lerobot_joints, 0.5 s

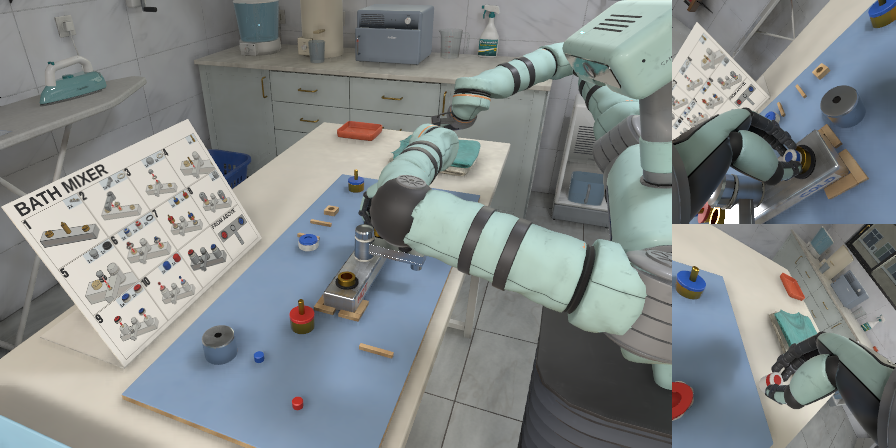R joints 140 98 -121 126 -143 107 -105, 486 -384 118, 0 0 -100, 55 -84 0, 14, tips 13 26 104, 21 52 105, 5 51 105. L joints 114 22 -79 89 97 -111 135, 547 -93 76, 0 0 -100, -99 -14 0, 14, tips 12 -26 104, 20 -51 105, 5 -53 105. Torso joints 132. Base. Camera 264 759 587, 36 -79 -50, -92 -40 -3
{"right_j1.pos": 140.3, "right_j2.pos": 97.7, "right_j3.pos": -120.7, "right_j4.pos": 125.9, "right_j5.pos": -142.5, "right_j6.pos": 107.5, "right_j7.pos": -105.4, "right_grip.pos": 17, "right_thumb_x.pos": 12.8, "right_thumb_y.pos": 25.5, "right_thumb_z.pos": 104.3, "right_index_x.pos": 20.6, "right_index_y.pos": 51.8, "right_index_z.pos": 105.0, "right_middle_x.pos": 5.3, "right_middle_y.pos": 51.5, "right_middle_z.pos": 104.8, "left_j1.pos": 114.1, "left_j2.pos": 22.5, "left_j3.pos": -78.8, "left_j4.pos": 88.6, "left_j5.pos": 97.5, "left_j6.pos": -110.7, "left_j7.pos": 134.8, "left_grip.pos": 17, "left_thumb_x.pos": 12.0, "left_thumb_y.pos": -25.6, "left_thumb_z.pos": 104.1, "left_index_x.pos": 20.0, "left_index_y.pos": -50.7, "left_index_z.pos": 105.0, "left_middle_x.pos": 5.2, "left_middle_y.pos": -53.1, "left_middle_z.pos": 105.2, "t1.pos": 131.8, "forward.pos": 0.0, "left.pos": 0.0, "turn_left.pos": 0.0}

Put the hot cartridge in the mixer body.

{"right_j1.pos": 140.3, "right_j2.pos": 97.7, "right_j3.pos": -120.7, "right_j4.pos": 125.9, "right_j5.pos": -142.5, "right_j6.pos": 107.5, "right_j7.pos": -105.4, "right_grip.pos": 0, "right_thumb_x.pos": 13.5, "right_thumb_y.pos": 36.3, "right_thumb_z.pos": 101.4, "right_index_x.pos": 19.0, "right_index_y.pos": 47.2, "right_index_z.pos": 103.5, "right_middle_x.pos": 5.1, "right_middle_y.pos": 45.8, "right_middle_z.pos": 102.5, "left_j1.pos": 114.0, "left_j2.pos": 22.5, "left_j3.pos": -78.8, "left_j4.pos": 88.6, "left_j5.pos": 97.5, "left_j6.pos": -110.7, "left_j7.pos": 134.8, "left_grip.pos": 32, "left_thumb_x.pos": 11.9, "left_thumb_y.pos": -19.0, "left_thumb_z.pos": 104.2, "left_index_x.pos": 20.2, "left_index_y.pos": -59.3, "left_index_z.pos": 105.0, "left_middle_x.pos": 5.2, "left_middle_y.pos": -60.8, "left_middle_z.pos": 105.4, "t1.pos": 131.8, "forward.pos": 0.1, "left.pos": 0.0, "turn_left.pos": 0.0}
